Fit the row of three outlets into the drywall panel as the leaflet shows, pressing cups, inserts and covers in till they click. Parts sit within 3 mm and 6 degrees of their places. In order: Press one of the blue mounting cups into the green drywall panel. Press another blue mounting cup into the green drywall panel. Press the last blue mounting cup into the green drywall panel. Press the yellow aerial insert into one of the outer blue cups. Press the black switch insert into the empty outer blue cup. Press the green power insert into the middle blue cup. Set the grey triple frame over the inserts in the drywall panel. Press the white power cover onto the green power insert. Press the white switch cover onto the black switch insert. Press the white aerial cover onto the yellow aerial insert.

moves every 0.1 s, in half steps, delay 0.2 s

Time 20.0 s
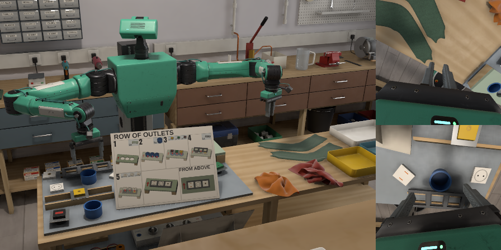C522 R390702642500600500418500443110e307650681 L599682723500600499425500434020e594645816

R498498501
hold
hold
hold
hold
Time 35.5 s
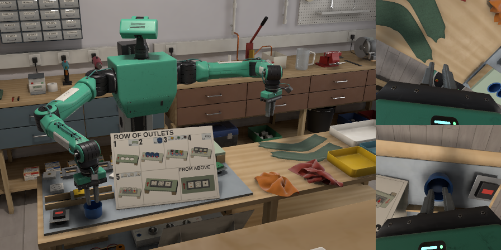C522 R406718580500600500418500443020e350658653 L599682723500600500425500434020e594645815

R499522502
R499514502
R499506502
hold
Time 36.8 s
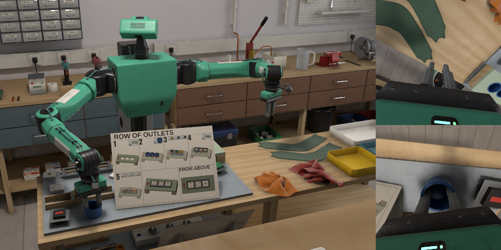C522 R406723580500600500418500443038e350660653 L599682723500600500425500434020e594645815

R481426551
R470434579e429470527
R462454599
R458472611
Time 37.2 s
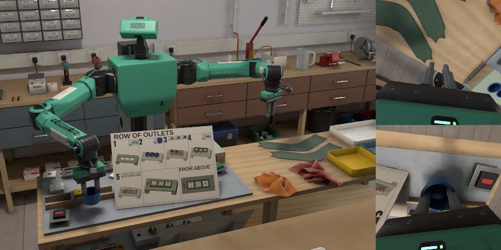C522 R403710590500600499418500443038e339654657 L599682723500600500425500434020e594645815

R459486615
R458492617
R458496617
R462496618
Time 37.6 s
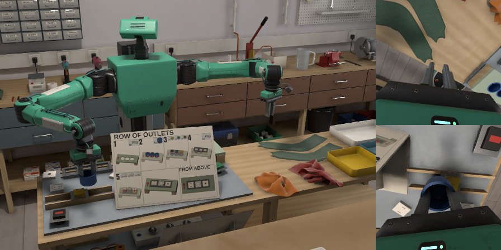C522 R395705614500600499418499443038e321653668 L599682723500600500425500434020e594645815

R468496620
R484494621e452488548
R503494620e472486531
R535494611
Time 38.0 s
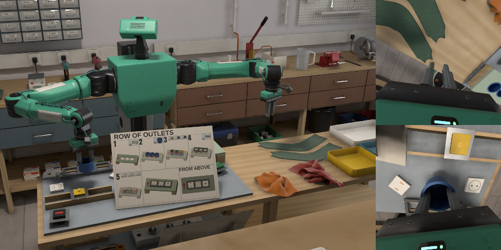C522 R389704639500600499418500443038e307651681 L598682724500600500425500434020e595645815

R565494597
R590494575
R604494558
R611494546500500500500
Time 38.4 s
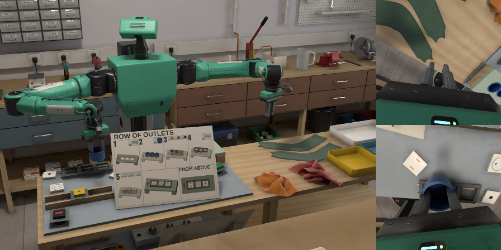C522 R402703659500600500418500443038e312651676 L599682724500600500425500434020e595645815

R614494538e615506418
R614494537
R614494537
R615494535
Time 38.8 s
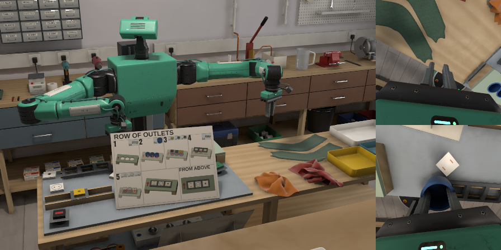C522 R427702668499600500417499444038e336653658 L599682723500600500425500434020e595645815

R615494535
R613494534
R613494534e632498479
R613500534e626500490 Le499498498
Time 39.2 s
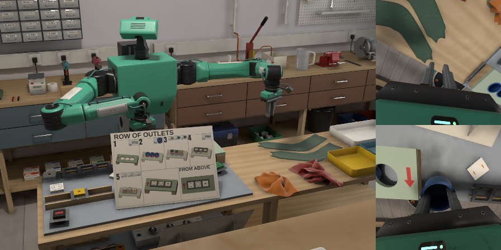C522 R453701675499600500417499444038e366655649 L599682723500600500425500434020e594645815

R607506534e620502498
R591516530 Le499496498
R571524521
R542526513
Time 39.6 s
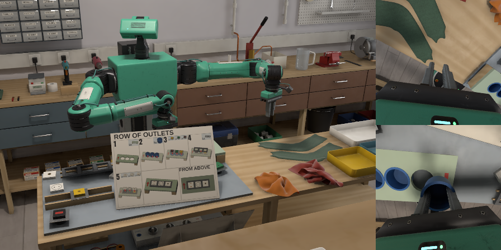C522 R476703682499600500417499444038e392655648 L599683724500600500425500434020e595646815

R517528507
R504516501
hold
hold
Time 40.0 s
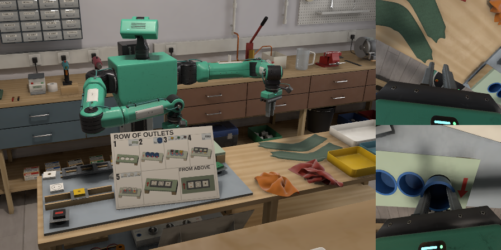C522 R483708683499600500417500444037e398658649 L599682723500600500425500434020e595645815

hold
hold
hold
R494498500
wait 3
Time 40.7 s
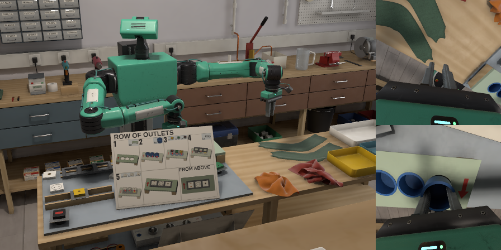C522 R483708683500600500418500443037e398658649 L599682724500600500425500434020e594645815

R498502501501500498500
R497504503
R498510501
R498516501
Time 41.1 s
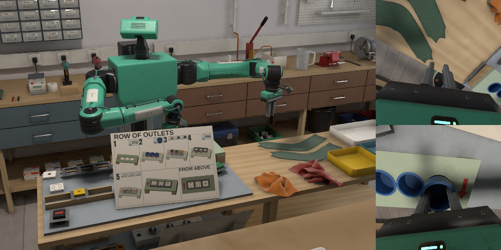C522 R482709683500600500418500443037e397658649 L599682724500600500425500434020e594645815

R498524501
R498530501
R498544501
R498536499
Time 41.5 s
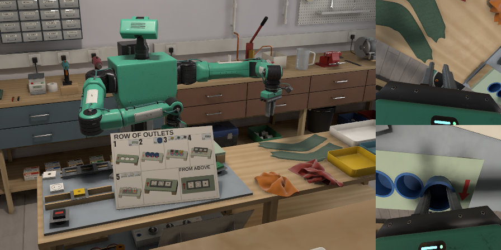C522 R482713683501600500418501443037e397661649 L599682724500600500425500434020e594645815

R498524501
R498518501
R498516501
R498512501
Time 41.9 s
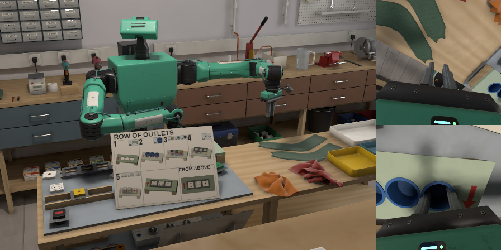C522 R482720683500600500418500443037e397665650 L599682724500600500425500434020e595645815

R498506501
R498500501
hold
hold
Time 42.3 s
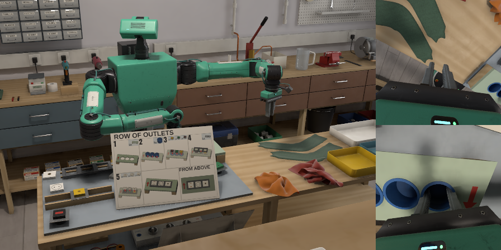C522 R482720683500600500418500443038e397665650 L599682724500600500425500434020e595645815

hold
R498498501501500498490
R498498501501500498490
R498498501500500500491
hold
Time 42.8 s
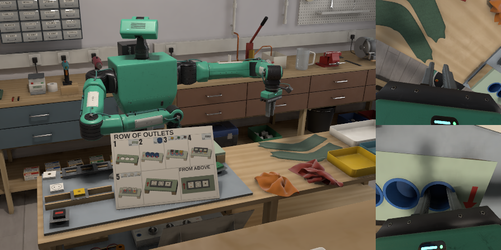C522 R482720683500600500418501443028e396665650 L599682724500600500425500434020e595645815

hold
hold
R498490501
R498472501
